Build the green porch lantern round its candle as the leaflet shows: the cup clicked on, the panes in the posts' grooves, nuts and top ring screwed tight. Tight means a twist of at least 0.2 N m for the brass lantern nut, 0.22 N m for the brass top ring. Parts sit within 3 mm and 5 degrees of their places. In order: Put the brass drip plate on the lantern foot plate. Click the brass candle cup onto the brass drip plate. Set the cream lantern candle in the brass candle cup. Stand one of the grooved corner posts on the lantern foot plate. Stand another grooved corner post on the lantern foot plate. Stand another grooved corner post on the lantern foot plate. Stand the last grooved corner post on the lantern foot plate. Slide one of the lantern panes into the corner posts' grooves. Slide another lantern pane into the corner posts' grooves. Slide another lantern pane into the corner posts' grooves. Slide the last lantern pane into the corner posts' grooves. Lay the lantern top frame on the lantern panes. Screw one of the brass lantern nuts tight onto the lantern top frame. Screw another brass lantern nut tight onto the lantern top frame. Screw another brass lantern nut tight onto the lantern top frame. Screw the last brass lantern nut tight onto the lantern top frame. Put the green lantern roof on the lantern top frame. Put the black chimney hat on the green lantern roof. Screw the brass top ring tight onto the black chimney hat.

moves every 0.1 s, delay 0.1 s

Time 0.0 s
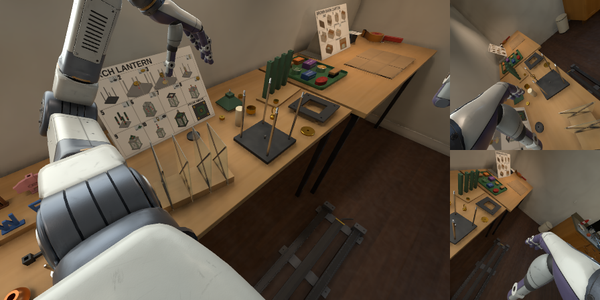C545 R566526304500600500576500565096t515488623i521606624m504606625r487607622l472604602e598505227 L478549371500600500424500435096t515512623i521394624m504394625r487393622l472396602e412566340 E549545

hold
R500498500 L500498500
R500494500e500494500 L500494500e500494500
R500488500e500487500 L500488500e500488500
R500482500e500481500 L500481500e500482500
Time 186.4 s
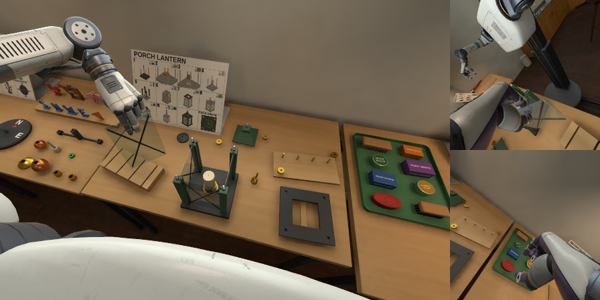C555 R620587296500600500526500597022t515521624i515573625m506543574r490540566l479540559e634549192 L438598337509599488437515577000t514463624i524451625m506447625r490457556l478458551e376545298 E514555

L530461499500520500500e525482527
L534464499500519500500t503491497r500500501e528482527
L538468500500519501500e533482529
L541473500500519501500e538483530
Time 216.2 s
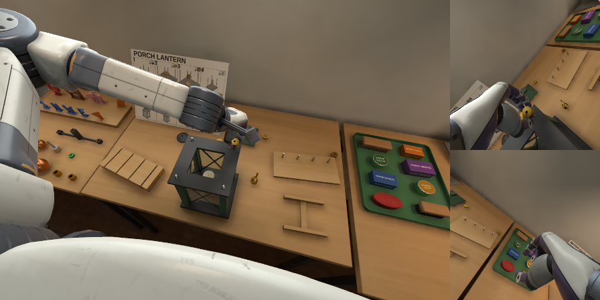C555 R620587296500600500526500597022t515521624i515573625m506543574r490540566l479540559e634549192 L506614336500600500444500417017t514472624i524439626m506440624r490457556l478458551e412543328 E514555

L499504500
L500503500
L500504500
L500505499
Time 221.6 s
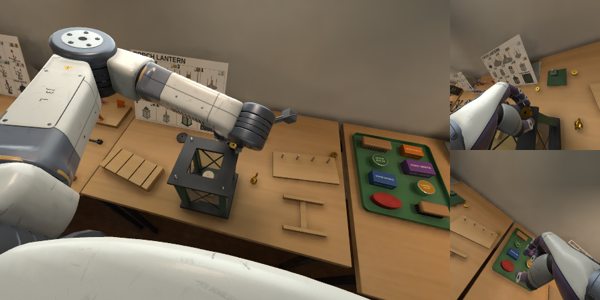C555 R619588296500600500526500597022t515521624i515573625m506543574r490540566l479540559e633549192 L506618336500600500527500404024t515473624i523433625m506435625r490460566l478461559e434552334 E514555

L498500500499557500500t500483495i499507498r500500497l501500497
L498500501499557500500r500500497l501500497e448488481
L499500501500554500500t498486496m500506498
L498500501500551500500r500500497l500500498
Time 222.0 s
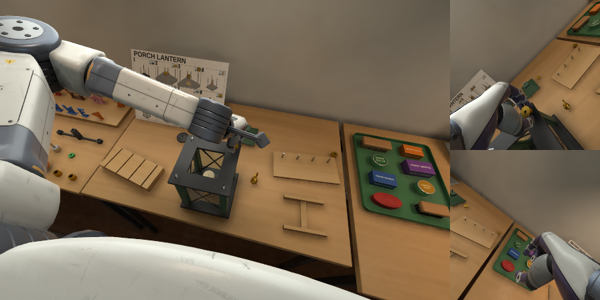C555 R620587296500600500526500597022t515521624i515573625m506543574r490540566l479540559e634549192 L506618336499600499449499414017t518469624i523437624m506437624r490460562l479461556e414545329 E514555

L498500501499544499500r500500497l500500498e482480489
L499500501499535499500t497487496l500500498
L499500501500530499500i499506498m499508497r500499497l500499498
L499500502500528499500
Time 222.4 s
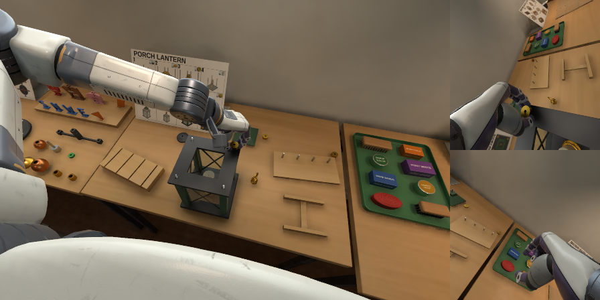C555 R620587296500600500526500597022t515521624i515573625m506543574r490540566l479540559e634549192 L506617335499600500408499460017t518469624i523437625m507436624r490460559l479461554e407538325 E514555

L500500502500527500500e500501501
L500500502500528500500r500499499l500499499e495524502
L500500502499530500500e495539503
L500500502499531499500e499542503
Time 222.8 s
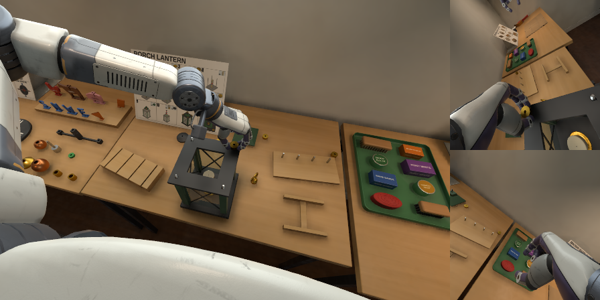C555 R620587296500600500526500597022t515521624i515573625m506543574r490540566l479540559e634549192 L506618336499600501400499499017t517469624i523437624m506437624r490459557l479460552e407539325 E514555

L500500502499538499500r499499499l500499499e509545505
L500499502499548500500
L500500502499554500500
L501500502499557500500t497488497i500506499r500499500
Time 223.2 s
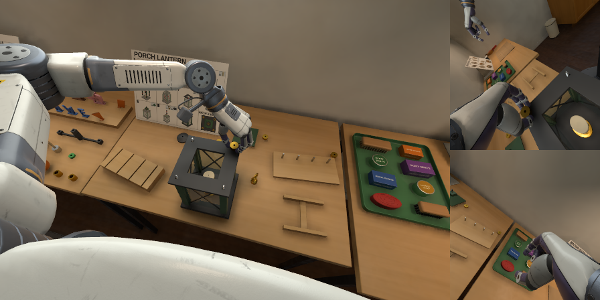C555 R620588296500600500526500597022t515521624i515573625m506543574r490540566l479540559e634549192 L506618336499600501419499559017t517468624i523437624m506436624r490458556l478458551e414558329 E514555

L501499501499558500500t499494499i500503500m500504499e550506515
L501499501499558500500t500501500i500499500m500499500r500501500
L501500501499529500500t500502500i499497500m500498500r500501500
L501500500499485500500t500504500i500496500m500496500e489498498
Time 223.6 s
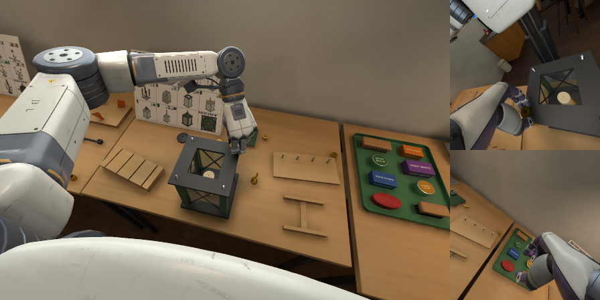C555 R620587296500600500526500597022t515521624i515573625m506543574r490540566l479540559e634549192 L506618336500600501484499599019t517470624i523436625m506435625r490458556l478458551e431559333 E514555

L499500499500454500500i500497500m500497500
L498499500500444500500e452494487
L499498500500444499500t500502500r500500502l500501501
L501498500500444499500t499502500m500499500l500501503
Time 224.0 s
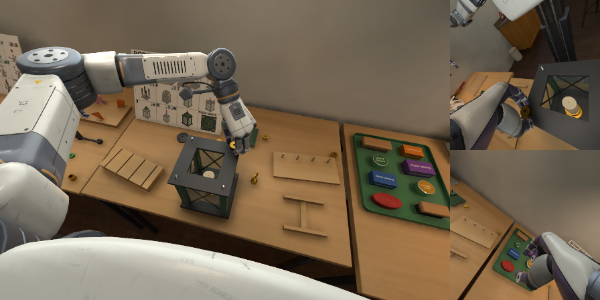C555 R620587296500600500526500597022t515521624i515573625m506543574r490540566l479540559e634549192 L506618336499600501431499572026t517473624i523432625m506432625r490458556l478458551e415557329 E514555

L502499499500450499500t499502500e467482486
L501499500500457499500r500500502l500500503
L500499500500462499500e487477493
L500500499500469499500t499501500i500499500r500500503
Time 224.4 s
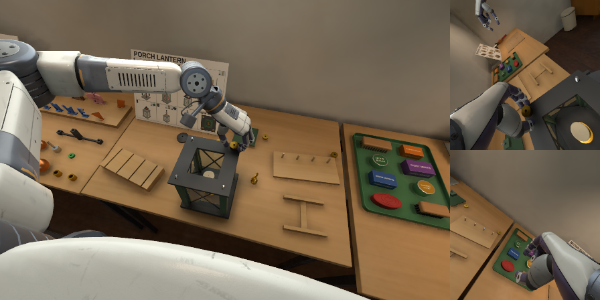C555 R620587296500600500526500597022t515521624i515573625m506543574r490540566l479540559e634549192 L505618336499600500401499512028t516475624i523432625m506431625r490458559l478459554e404549324 E514555

L501499499500483499500r500500504l501500502
Lm501499500l501502503
L501500501500499500500l501502503
Lr500500502l501501503
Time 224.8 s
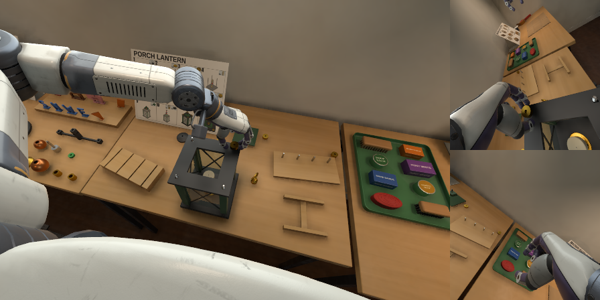C555 R620587296500600500526500597022t515521624i515573625m506543574r490540566l479540559e634549192 L506617336500600500400500491029t515475624i523431625m506431625r490459562l478460556e404547324 E514555

L500500500i500499501m500500501r500500502
L500500500500499500500
L499500500500489500500r500501501e498502499
Re501500500 L499500500500475500500r500501501
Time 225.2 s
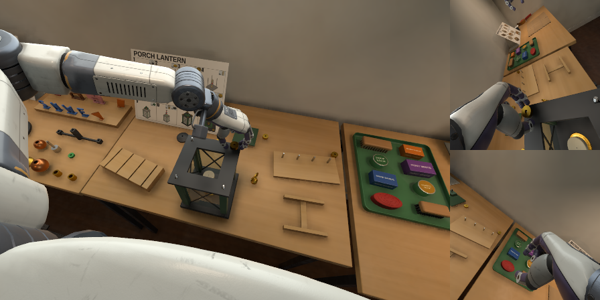C555 R620587296500600500526500597022t515521624i515573625m506543574r490540566l479540559e634548192 L506617336500600500401500488030t515476624i523430626m506430626r490459565l479461559e403547324 E514555

L500500499500467500500
L500501499500462500500
L501499500500457500500
L501500500500452500500
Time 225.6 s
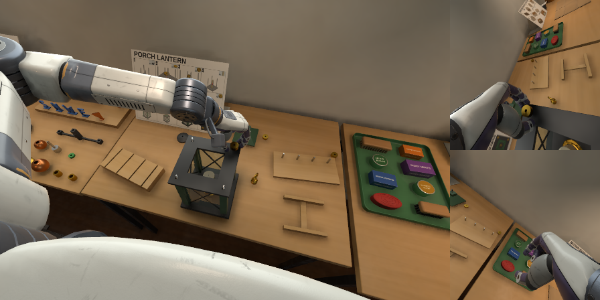C555 R620587296500600500526500597022t515521624i515573625m506543574r490540566l479540559e634549192 L506618336499600500413499450030t515476624i523430626m506430626r490460566l479461559e403551324 E514555

L501500501501448500500e537516516
L501500500501444500500
L501500500500442501500e557515518
L501501499500443501500t500496501i500506500m500506500e557508516
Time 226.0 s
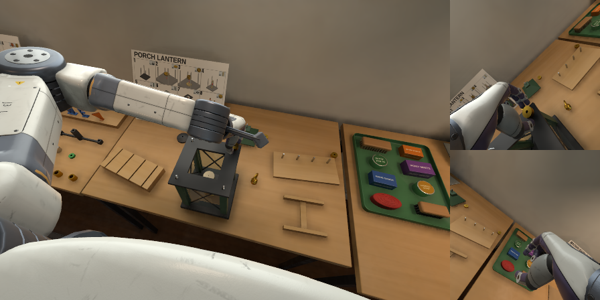C555 R620588296500600500526500597022t515521624i515573625m506543574r490540566l479540559e634549192 L506618336501600500469500405030t515476624i523430626m506430626r490460566l479461559e416558329 E514555

L501501500500443501500e559497512
L500500500500456502500t500496500i500506499
L500499500500497502500i500502499m500501499e507490502
L499501499500535501500t500493498i500503499m500502499r500500499l500500499e474484497
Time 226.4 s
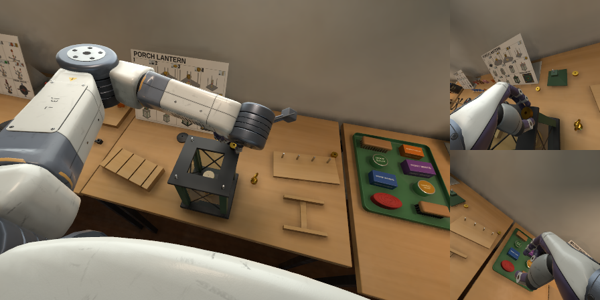C555 R620587296500600500526500597022t515521624i515573625m506543574r490540566l479540559e634549192 L506618336501600500542500409022t515473625i523436626m506436626r490460566l479461559e437559334 E514555

L497500500500554500500t500493498m500503498r500500497l500500497
L497500500499557501500t500488497i500504499m500504498
L498500500500558501500t499488496i499504499m500505498r500500497e446485484
L499500501500557500500t498487496i499506498m500506498r500500497l501499498
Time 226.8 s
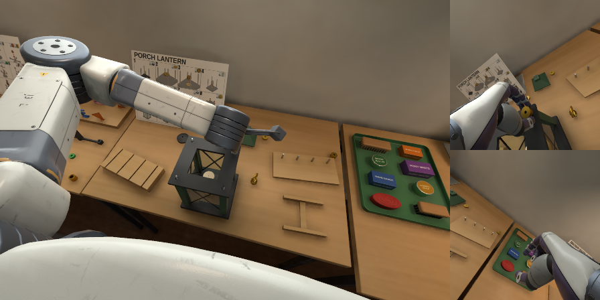C555 R620588296500600500526500597022t515521624i515573625m506543574r490540566l479540559e634549192 L506619336500600500481500402018t518471624i524438625m506437624r490460563l479461557e422554332 E514555

L498500501500553499500l501499498e460483482
L498500501499549499500t497489497r500500497l501499498
L498500501499542499500l500500498
L498500501499536499500r500499497l500500498
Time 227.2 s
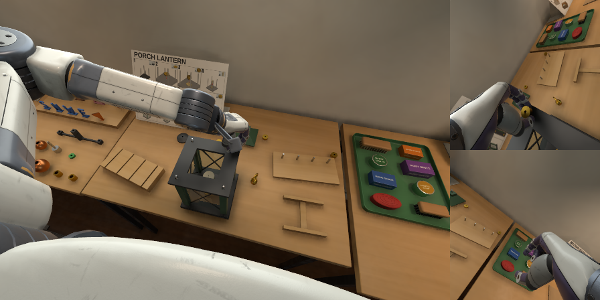C555 R620588296500600500526500597022t515521624i515573625m506543574r490540566l479540559e634549192 L506619335499600500419499442017t518469624i523438625m507437625r490460560l479460555e406547325 E514555

L499500502500532500500t498490497l500500498
L499500502500531500500t498491498i499505499r500499498l500499498
L499500502500531499500m499505499e501508501
L499500502500532499500r499499499e498527501
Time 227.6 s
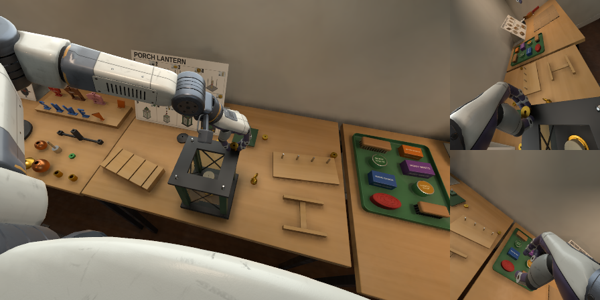C555 R620588296500600500526500597022t515521624i515573625m506543574r490540566l479540559e634549192 L506618336499600500400499492017t517470624i523438625m507437625r490459557l479459552e406543325 E514555

L499500502499532499500t498492498l500499499e501537503
L500500502499537500500t497494498i500504499m500504499r499499499e510543505
L500500502499547500500t497496499i500503499m500503499r500499499
L500500502499554500500t497496499r500499500l500500501
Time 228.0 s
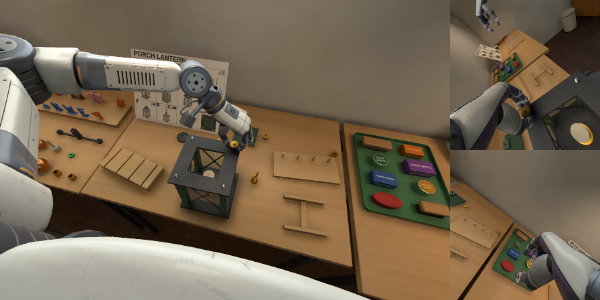C555 R620587296500600500526500597022t515521624i515573625m506543574r490540566l479540559e634549192 L506617336499600500406499533018t517470624i523437625m506436625r490458556l478458551e407553326 E514555

L500500502500557500500t497497499r500500501l501501501
L500500501500558500500t499499500i500502500m500502500l500500501
L501500501499558500500t501500500i500500501m500501500r500500499l500500499e551499513
L501500501499534500500t501502500i500498500m500498500r500500499
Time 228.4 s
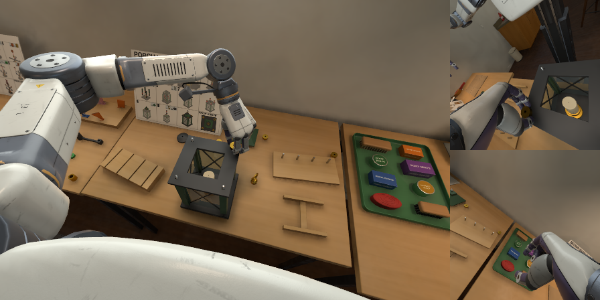C555 R620588296500600500526500597022t515521624i515573625m506543574r490540566l479540559e634549192 L505618336500600501456499590019t516470624i524437625m506436626r490458557l478458552e423561331 E514555

L501500501499490500500t500504500i500495500m500496500
L499500500500457500500t499504500m500495500
L498499500500445500500i500497500e453498487
L499499499500443499500t499502500i500498500r500502503l500500503
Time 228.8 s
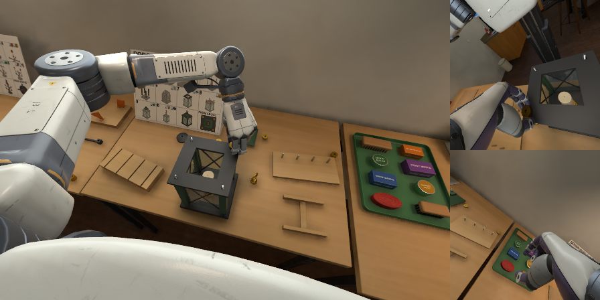C555 R619587296500600500526500597022t515521624i515573625m506543574r490540566l479540559e633549192 L505618336499600501457499590026t517474624i524433626m506432626r490458556l478458551e424560331 E514555

L501499500500444499500i500498500r500502506l501501503e458489484
L502499499500449499500t499501500l501502506e466482486
L501499500500455499500t499501500l501501503
L500500499500460499500r500500502e484480492
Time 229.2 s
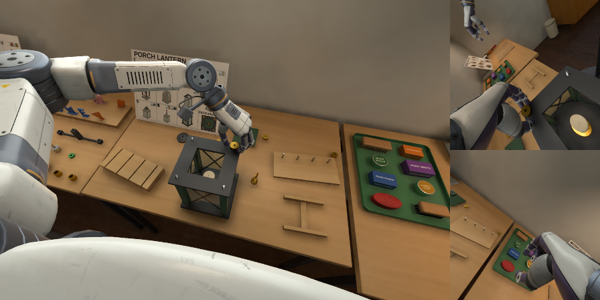C555 R620587296500600500526500597022t515521624i515573625m506543574r490540566l479540559e634549192 L506618336499600500404499527030t516476624i524430626m506430626r490460561l478460555e405554325 E514555

L500500499500463499500r500500502l500500502
L500500499500464499500r500500502e497484498
Re500500500 L500500499500465500500r500500502
L501499500500465500500r500500502l500500501
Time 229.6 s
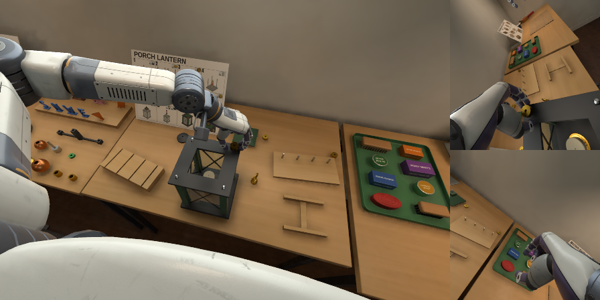C555 R620588296500600500526500597022t515521624i515573625m506543574r490540566l479540559e634549192 L506619336499600500402499481031t515476624i524430626m506430626r490460564l478460557e403550323 E514555

L501501500500461500500r500500502l500500501
L501499501501456500500
L501500501501450500500e529515514
L501499501500446500500l501501501
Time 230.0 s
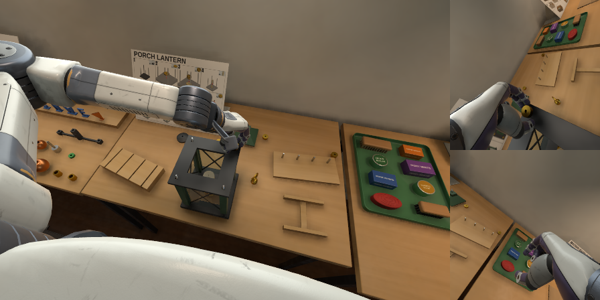C555 R620587296500600500526500597022t515521624i515573625m506543574r490540566l479540559e634549192 L506618336500600500433500426031t515476624i524430626m506430626r490460566l478460559e409555326 E514555

L501500501500443500500e550512519
L500501500500442501500
L500500500501456502500
L500500499500479502500
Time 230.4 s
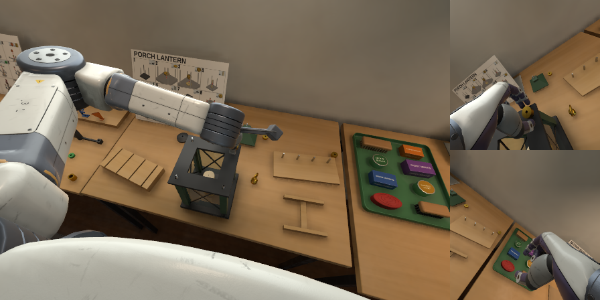C555 R620587296500600500526500597022t515521624i515573625m506543574r490540566l479540559e634549192 L506617336501600500505500400031t515476624i524430626m506430626r490460566l479461560e428560332 E514555

hold
hold
hold
L501500501500477500500t500495500i500506500m500506500e523488505
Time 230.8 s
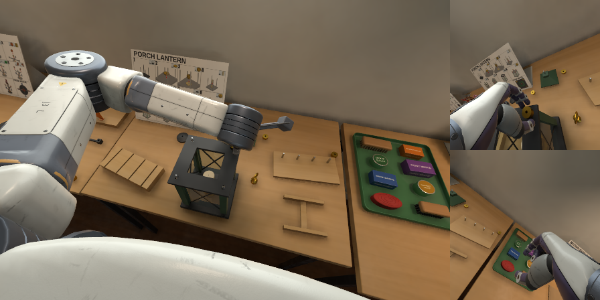C555 R620587296500600500526500597022t515521624i515573625m506543574r490540566l479540559e634549192 L506617336500600500515500401031t515476624i524430626m506430626r490460566l479461560e430561333 E514555

L501500501500462500500e535490506
L502499500501490501500
L501500500500529501500t500497499i499501499m500501499e478487498
L497500500500551500500t500491498i499504499m500504498r500500498l500500498
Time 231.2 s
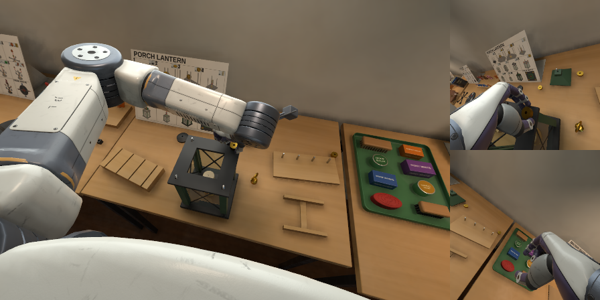C555 R619588296500600500526500597022t515521624i515573625m506543574r490540566l479540559e633549192 L506618336500600500533500406022t515472625i524436626m506436626r490460566l479461560e433556334 E514555

L496500500500557499500t501486496i499507498m500507497r500500497e446482488
L498500500500558500500t500483495i499507498m500507497l501500497e445484484
L499500501500558500500i499507498r500500497
L499500501499554500500t498487496i499506498m500506498r500500497l501499497e458485482
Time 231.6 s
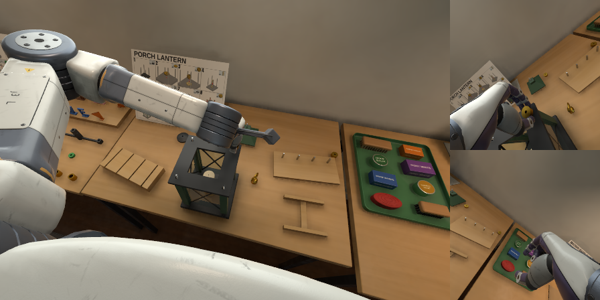C555 R620587296500600500526500597022t515521624i515573625m506543574r490540566l479540559e634549192 L506618336499600500466500406018t518470624i524438625m506438625r490460564l479461557e418551331 E514555

L498500501499550499500m500505498
L498500501500544499500t497488497r500500497l500500498
L499500501500537499500t497490497l500500498
L499500501500532499500r500499497l500500498
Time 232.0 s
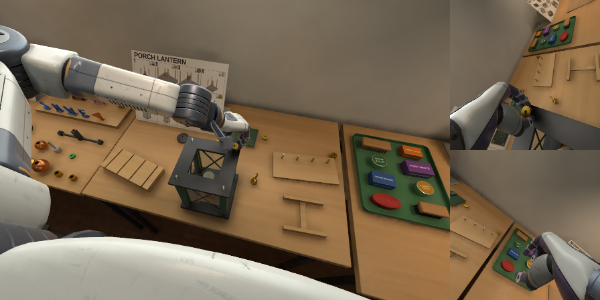C555 R620588296500600500526500597022t515521624i515573625m506543574r490540566l479540559e634549192 L506619336499600500412499452017t518469624i524437625m506437625r490460561l479460554e405546325 E514555

L499500501499531499500t498492498i499505499l500499498
L499500502500531500500m500505498r500499498
L500500502500531500500r500499498l500499499e500521502
L500500501500532500500t498492498l500499499e501537503
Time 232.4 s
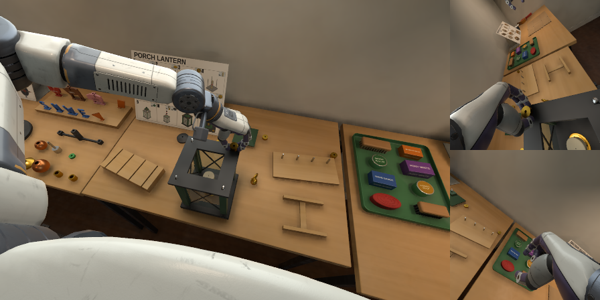C555 R620588296500600500526500597022t515521624i515573625m506543574r490540566l479540559e634549192 L506619336499600500400499495018t517470624i523437625m506437625r490459558l479459552e406542325 E514555

L499500501499535499500t498493498i500504499m499504499r499499499e505544503
L499500502499545500500r499498499e519538508
L499500501499553500500t498494499
L500500501499557500500t498495499
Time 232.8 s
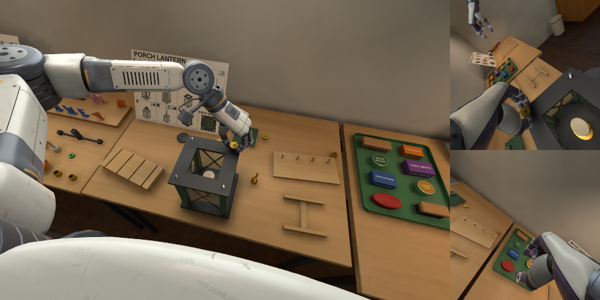C555 R620587296500600500526500597022t515521624i515573625m506543574r490540566l479540559e634549192 L506618336499600501416499554018t517469624i524436625m506436625r490458556l478458551e413559328 E514555

L500500501499558500500t499497499i499503499m500503499e549503516
L500500501499558500500t500499500i500501500m500501500r500501500
L500500500499541501500t501502500i500498500m500498500
L501500500500500501500t500504500i500496500m500496500
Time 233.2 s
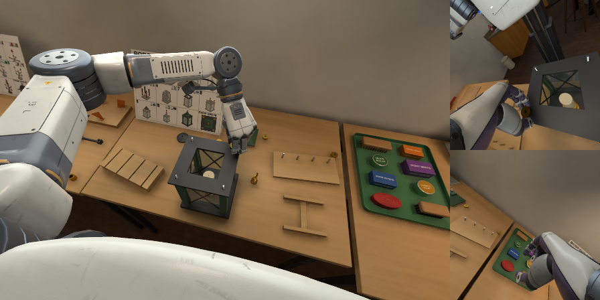C555 R620587296500600500526500597022t515521624i515573625m506543574r490540566l479540559e634549192 L506618336500600500480500598019t517470624i524436625m506436625r490458556l478458551e431560333 E514555

L500500500500462500500t500504500i500495500m500495500e468499493
L498500500500446500500
L498499500500443500500t499502500i500497500r500501502l500501501
L500499499500444499500r500501506l501502505e455492483
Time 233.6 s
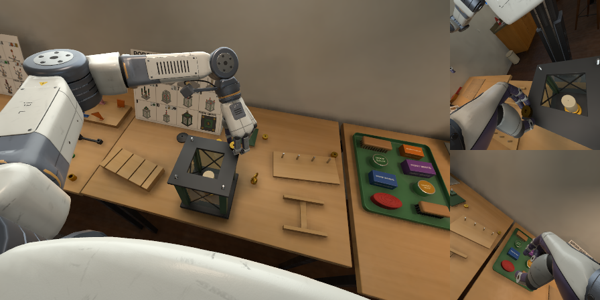C555 R620587296500600500526500597022t515521624i515573625m506543574r490540566l479540559e634549192 L506618336499600500436499577028t517474624i524431625m506431625r490458556l478458551e416559329 E514555

L501499499500446499500t498501500r500501506l500501504e461482484
L501499499500453499500t499501500m501500500l500501503e475476489
L501499499500459499500t499501500r500500502l500500502
L500500500500463499500r500500502
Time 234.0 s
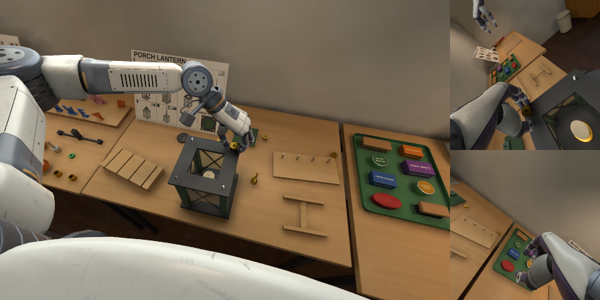C555 R620587296500600500526500597022t515521624i515573625m506543574r490540566l479540559e634549192 L506618336499600500401499515030t515475624i524430625m506431625r490459562l478460556e404551324 E514555

L500500500500465499500r500500502l501500502e496486497
L500500499500465500500r500500502
L501500499500465500500r500500502l500500502
L501500500500461500500l500500502
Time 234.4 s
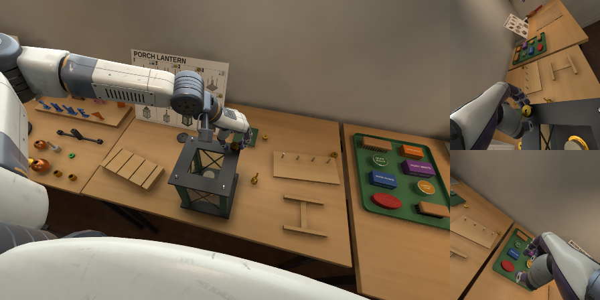C555 R620587296500600500526500597022t515521624i515573625m506543574r490540566l479540559e634549192 L506618336499600500406499466030t515476624i524430625m507431625r490459564l479460558e403549324 E514555

L501500501501456500500
L501499501501451500500e526516513
L501500501501447500500
L501500500500444500500e549512519
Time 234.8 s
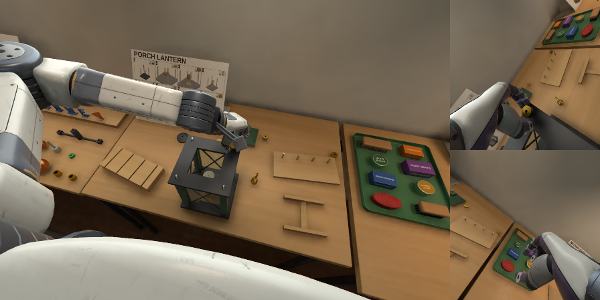C555 R620587296500600500526500597022t515521624i515573625m506543574r490540566l479540559e634549192 L506617336500600500445500417030t515476624i524430625m507431625r490459566l478460559e413555328 E514555

L501500500500442501500
L500500500500442501500t500496500i500505500m500505500e560506514
L500500500500442502500e557499511
L500500500500464502500t500496500i500505500m500505500
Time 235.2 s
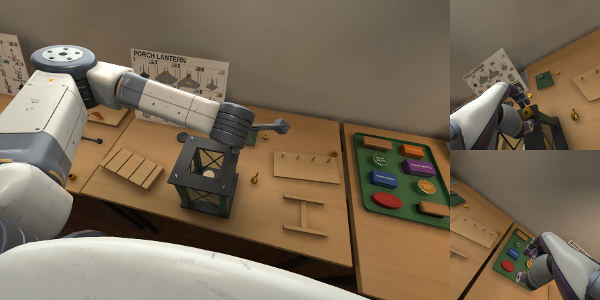C555 R620587296500600500526500597022t515521624i515573625m506543574r490540566l479540559e634549192 L506617336501600500513499401029t515475624i524431625m507431625r490459566l478460559e429559333 E514555

L500500500500506502500t500499500i500501500m500501500e500490501
L498500500500540501500t500494499i499502499m500502499r500500499l501500499
L497500500500555500500t501488497i499504499m499505498r500500497l501500497e452480491
L497500499499557500500t501484495i499506498m499506497
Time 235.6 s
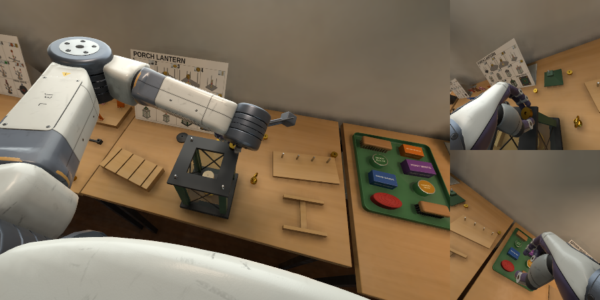C555 R619587296500600500526500597022t515521624i515573625m506543574r490540566l479540559e634549192 L506618336500600500508500400021t516472624i523436625m507436625r490459565l479460559e426553333 E514555

L498500500500558500500r500500497
Re499500500 L499500501500557500500t499485495i499507498m500507497r500500497l500500498e451486481
L499500501500553500500t498486496i499508498l501500498
L499500501499549500500r500500497l501499498
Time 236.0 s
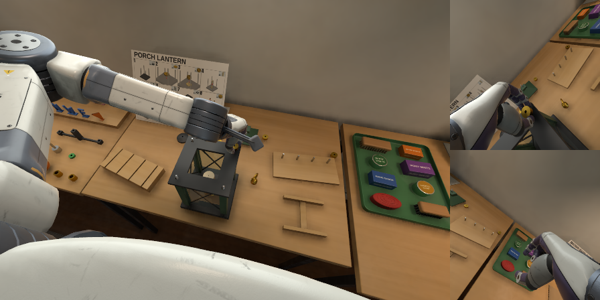C555 R620588296500600500526500597022t515521624i515573625m506543574r490540566l479540559e634548192 L506618335499600500434499425017t518469624i523437625m506437624r490460561l479460556e408548326 E514555

L499500501499542499500r500499497l500499498e488482492
L499500502500535499500
L499500502500531499500t498488496i499506498m500507498r500499497l500500498
L499500502500531499500t498489497m500506498l500499498
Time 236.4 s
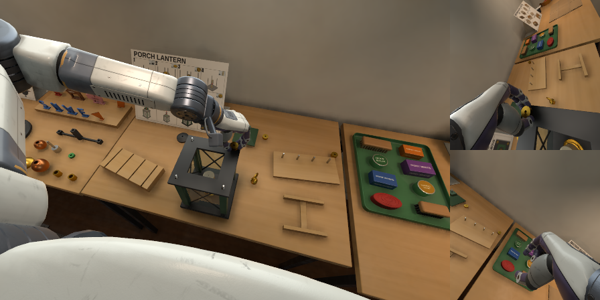C555 R620587296500600500526500597022t515521624i515573625m506543574r490540566l479540559e634548192 L506618336499600500404499472017t517469624i523437625m506437624r490459558l479459553e405541324 E514555

L499500502500531499500t498490497r500499498e502511502
L500500502499531500500t498491498i499505499l500499499e501529503
Re500501500 L500500502499532500500m500506498r499499499e503538503
L500500502499540500500e512543506
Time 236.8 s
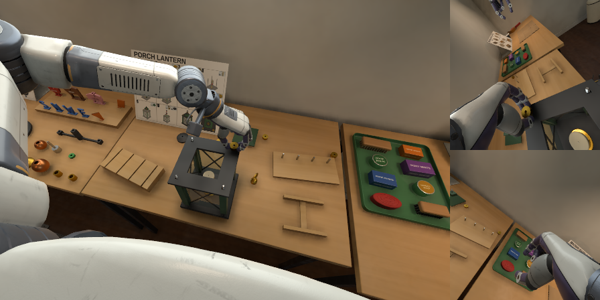C555 R620587296500600500526500597022t515521624i515573625m506543574r490540566l479540559e634548192 L506618336499600500401499510018t517470624i523437625m506437625r490458556l478458551e406545325 E514555

L499500502500549500500t498492498m500505499
L500500501499556499500t498493498r500499500
L500500501499558499500t498494499i500504499m500504499
L500500501499558500500t499497499i500502499m500502499e551505515
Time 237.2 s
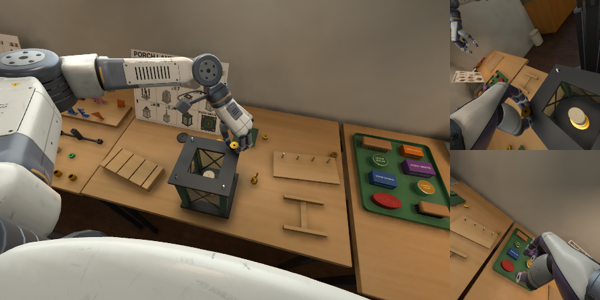C555 R620587296500600500526500597022t515521624i515573625m506543574r490540566l479540559e634548192 L506618336500600501434499575018t516470624i523437625m507436625r490457556l478458551e419560330 E514555

L500500501499556500500t501500500i500499500m500499500r500501500
L501500501499525500500t501502500i500497500m500498500e525496506
L501500500500482501500t501504500i500495500m500496500
L499499500500468501500t499504500m500496500
